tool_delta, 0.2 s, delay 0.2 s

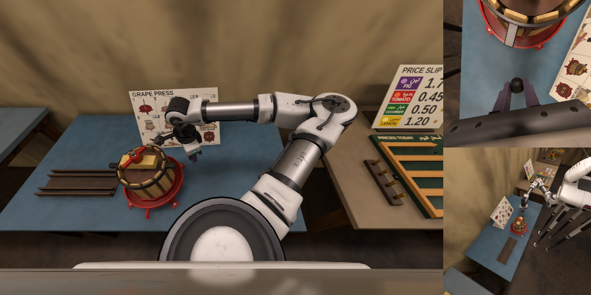R -113 511 323, 1 100 0, -50 0 87, 25. Base. Head 0 54. Camera 1466, 0 81 58, 100 0 0

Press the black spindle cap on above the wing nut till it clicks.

R603533431500500500475
